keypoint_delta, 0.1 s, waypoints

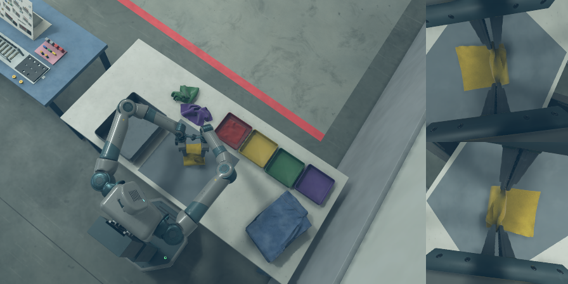R 35 2112 674, -7 95 -30, -6 30 95, 9. L -86 2106 674, 10 95 -29, 6 -29 -95, 3. Base. Camera 2976, 5 94 34, 100 -5 0

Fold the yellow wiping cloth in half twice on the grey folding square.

R499505507501502505501500497 L499507512500499499500497490 B500499500
